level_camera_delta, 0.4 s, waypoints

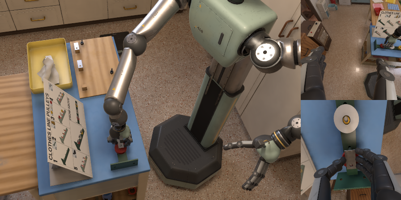R -52 1361 669, 2 100 1, 97 -2 23, 22, tips 0 -21 145, 23 19 146, 0 19 146, -23 19 147. L 357 964 397, -68 68 -28, -32 7 94, 126, tips 0 76 145, 23 -74 147, 0 -74 147, -23 -74 147. Base. Camera 1431, 6 83 56, 100 -7 0

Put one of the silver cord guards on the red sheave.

R499512500499502500501t500499500i500501500m500501500r500501500 L500500499500500500500 B500500500
